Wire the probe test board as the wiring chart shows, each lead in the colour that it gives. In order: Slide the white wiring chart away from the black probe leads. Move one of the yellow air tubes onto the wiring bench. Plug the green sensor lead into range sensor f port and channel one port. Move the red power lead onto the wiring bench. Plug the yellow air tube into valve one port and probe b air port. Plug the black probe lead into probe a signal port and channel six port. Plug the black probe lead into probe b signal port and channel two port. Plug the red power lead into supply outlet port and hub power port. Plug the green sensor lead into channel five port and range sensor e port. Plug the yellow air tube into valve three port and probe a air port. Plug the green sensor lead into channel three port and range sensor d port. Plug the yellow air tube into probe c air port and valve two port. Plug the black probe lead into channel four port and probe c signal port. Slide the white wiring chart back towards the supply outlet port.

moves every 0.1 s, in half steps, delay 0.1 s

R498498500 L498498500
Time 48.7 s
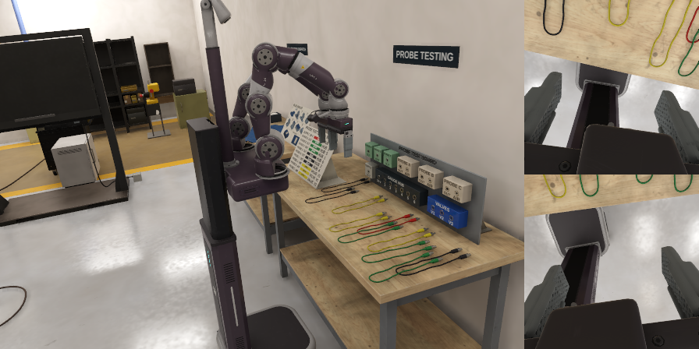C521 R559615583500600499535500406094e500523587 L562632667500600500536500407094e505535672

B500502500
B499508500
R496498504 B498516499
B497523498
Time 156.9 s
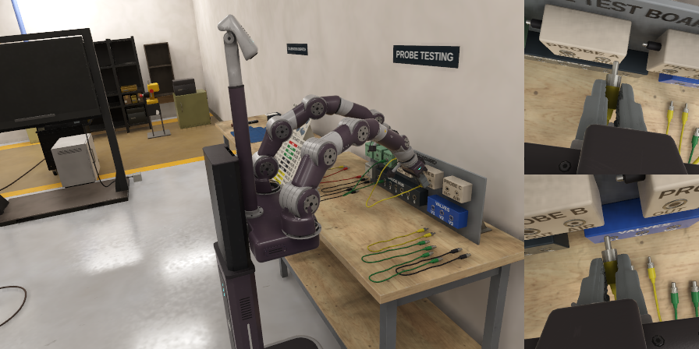C521 R649669610552584516530500405013e568591564 L638649652552584516530500405013e543579628

R498534498
R496514498
hold
hold
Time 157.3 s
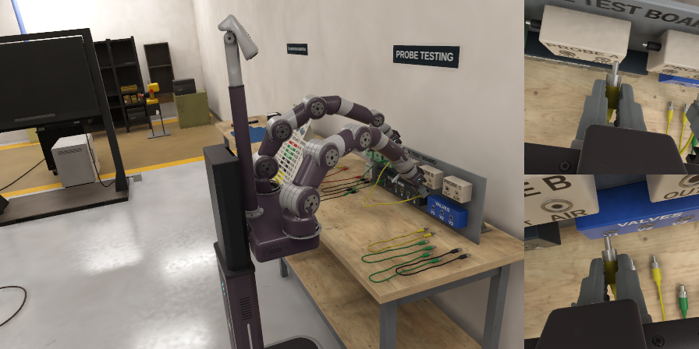C521 R648678611552584516530500405013e569596565 L638649652552584516530500405013e543579628

hold
R500498498
hold
L498498498
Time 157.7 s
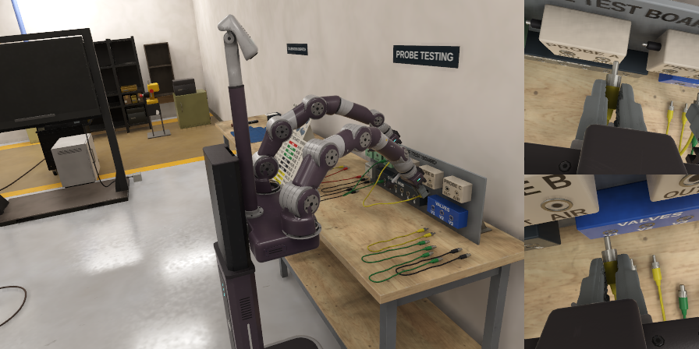C521 R648678611552584516530500405013e569596565 L638649652552584516530500405013e543579628

L498498496
hold
hold
hold
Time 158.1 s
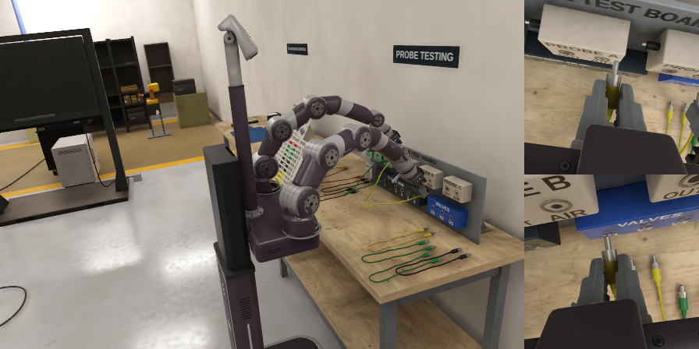C521 R648678611552584516530500405013e570596565 L638649651552584516530500405013e543579628

R500524500
R502550500
R504568502500502498500
R504572502
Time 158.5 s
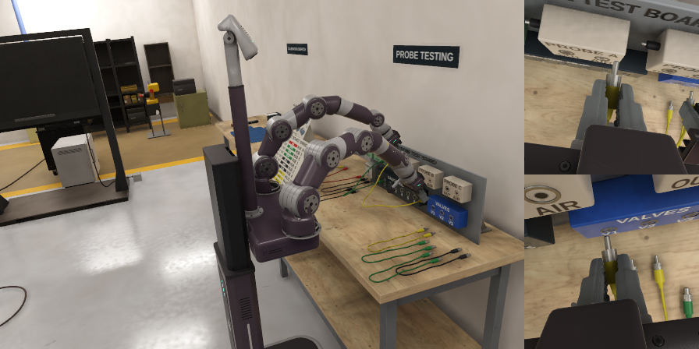C521 R649685611552584516530500405013e571600566 L638649651552584516530500405013e543579628

R508554504
R512528504
R514510503
R516502503
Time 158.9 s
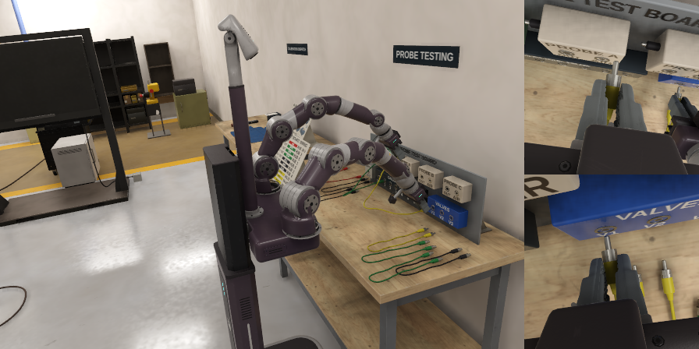C521 R652696612552584516529500404013e574609568 L638649651552584516530500405013e543579628

R516498503
R514498503
R512498504
hold
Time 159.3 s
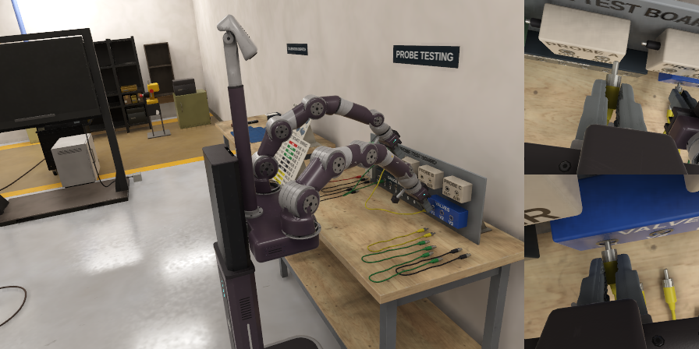C521 R655696613552584516529500404013e576613569 L638649651552584516530500405013e543579628

R504498500
hold
hold
R510496502
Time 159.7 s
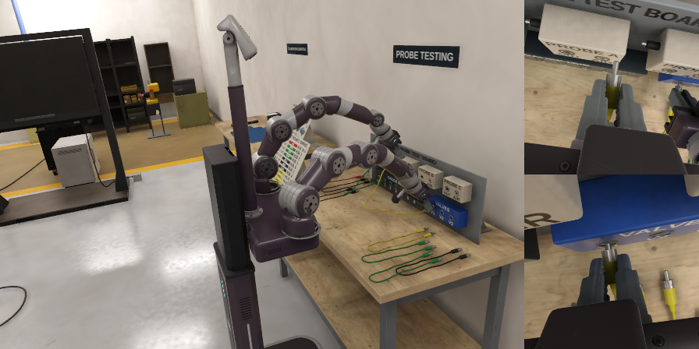C521 R655696613552584516529500404013e576613569 L638649651552584516530500405013e543579628

R518496505
R524496507
R528496507
R526496507
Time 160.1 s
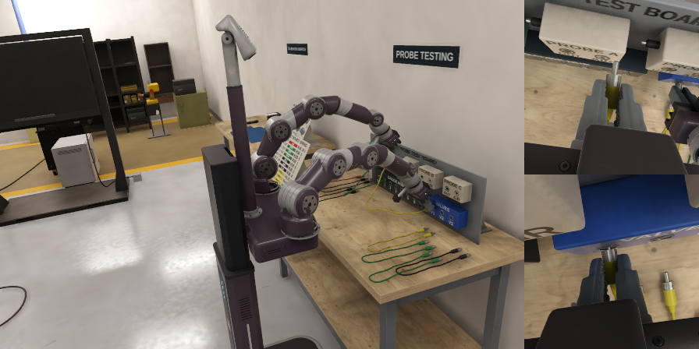C521 R657696613551585515529499404013e578615570 L637649651552584516530500405013e543579628

R518496503
R512496502
R504498500
R498498498
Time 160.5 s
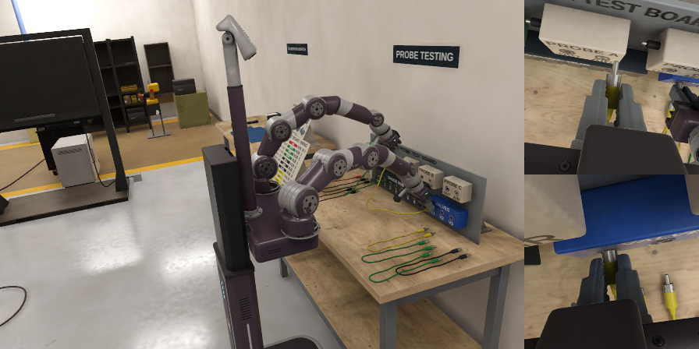C521 R657696614551585515529500404014e578615570 L638649651552584516530500405013e543579628

R496498496
R494498496
hold
hold
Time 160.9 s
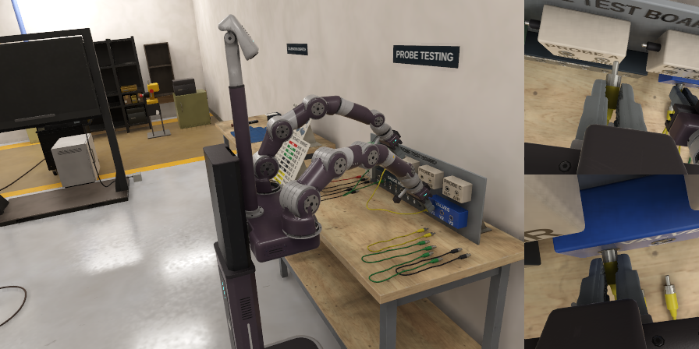C521 R657696614552584516530500404014e577613569 L638650652552584516530500405013e543579628

R496498496500500500515
hold
R496496498
hold
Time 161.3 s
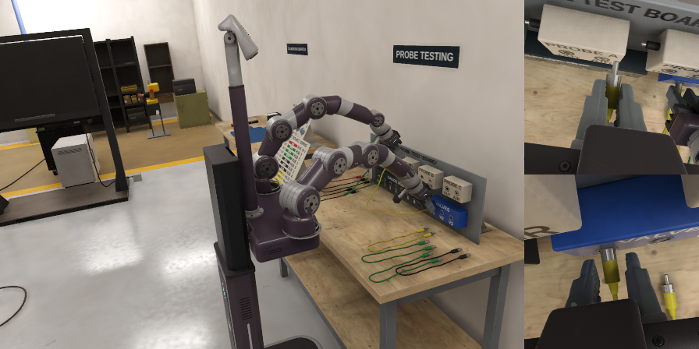C521 R656696613552584516530500404029e577613569 L638649651552584516530500405013e543579628

R492488498
R484472495
R478450491
R476428491
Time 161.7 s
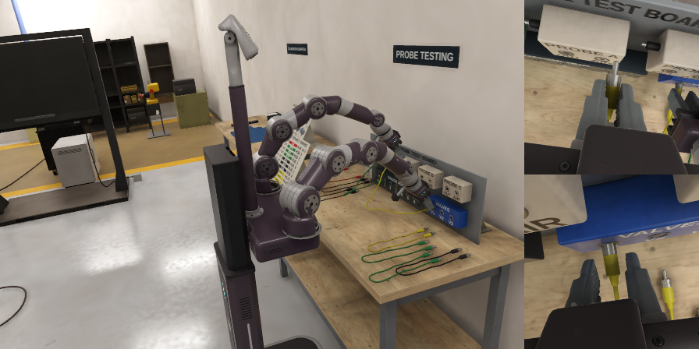C521 R654692613552584516530500404029e575610569 L638650651552584516530500405013e543579628

R478414491
R482408491
R486406489
R487404482
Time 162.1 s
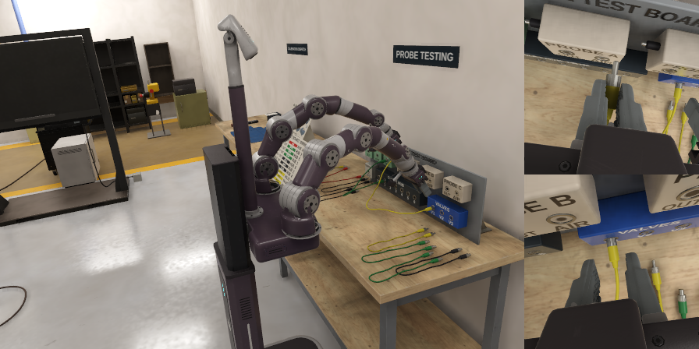C521 R650674611553583516530500404029e570596566 L638649651552584516530500405013e543579628

R495414466 L501498486
R508432444 L507498464
R521448425 L514498435
R527464415 L521498413500502500500
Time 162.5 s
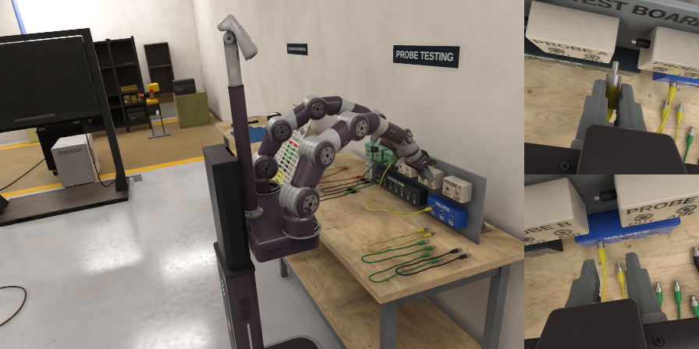C521 R650657602553584516530500404029e566584559 L639649646552584516530500405013e543579626

R529472413 L524496401
R527476419 L523496403
R524480433 L519498417500500500500
R516484451 L512500440
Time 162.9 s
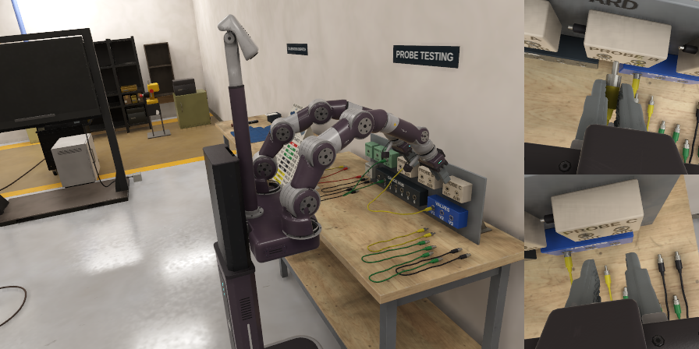C521 R657651584552584516530500404029e567579550 L645649625552584517530500405013e547582617

R507490472 L505498464
L501496486
hold
hold
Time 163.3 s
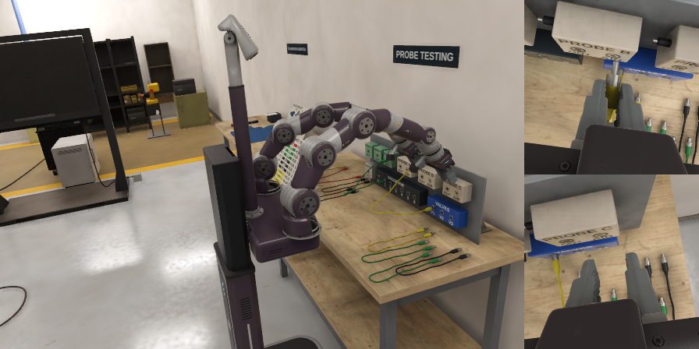C521 R659650578552584516529500404029e568578546 L646649618552584517530500405013e549584613

hold
R498498500
L496498500
L496498502
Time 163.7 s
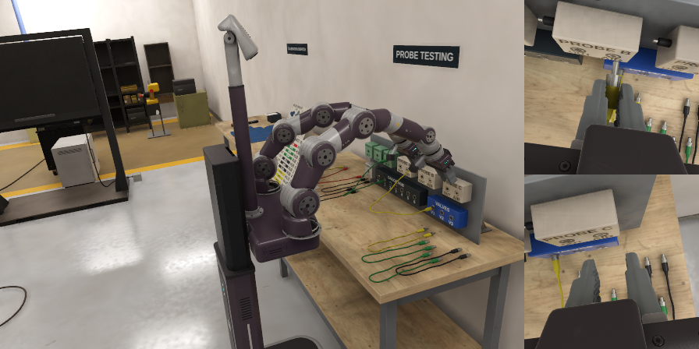C521 R659650578552584516529500404029e568578546 L646649619552584516530500405013e549584613

L496498502
hold
hold
L500522500
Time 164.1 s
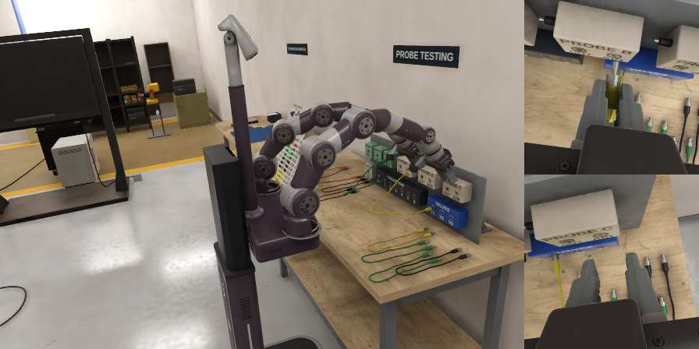C521 R659650579552584516529500404029e568578546 L646649619552584516530500405013e549584613

L504550502
L508568502
L510572502
L512552504
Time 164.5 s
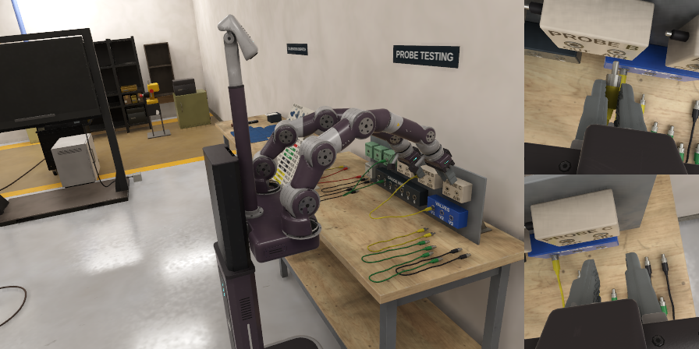C521 R659650579552584516529500404029e568578546 L648661619551584516530500405013e552588613

L514528505
L516510505
L516500505
R498498500500498500500 L514498505
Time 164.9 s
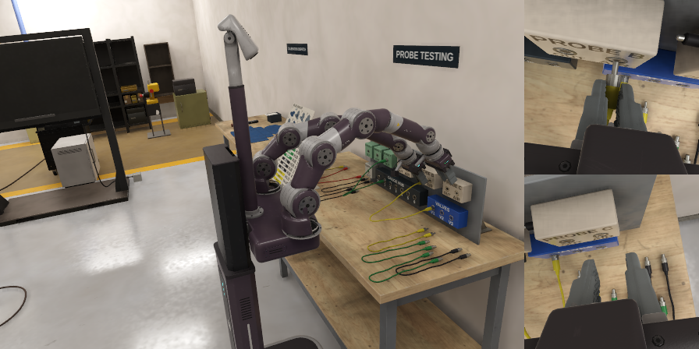C521 R659650579552584516529500404029e568578546 L652667620552584516530500405013e556595613

L516498505
L512498506
hold
hold
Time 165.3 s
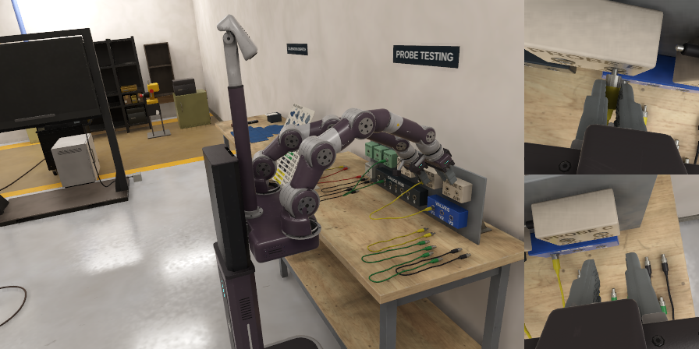C521 R659650578552584516530500405029e568579546 L654668621551584516530500405013e558598614

L512496504
L518496505
L522496507
L526496509
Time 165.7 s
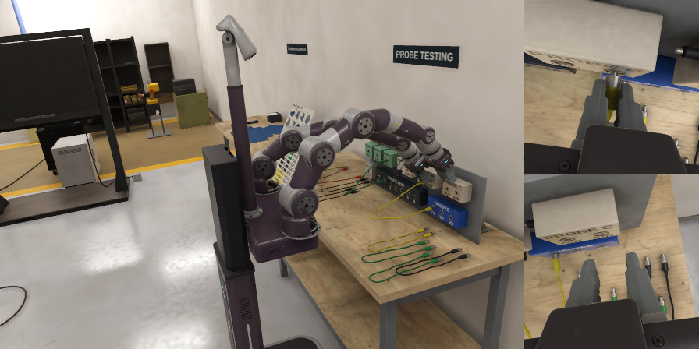C521 R658650578552584516530500405029e568579546 L654667621550585516530501405013e559599614

hold
hold
L510498504
L502498502
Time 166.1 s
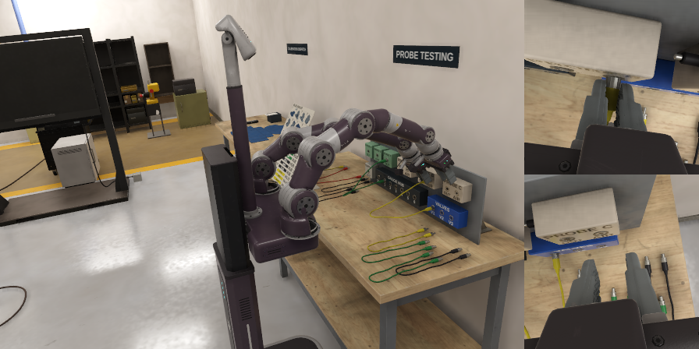C521 R658650578552584516530500405029e568579546 L655667621550585516530500405013e560601614

L496498500
L492498498
L492498498
L492498498
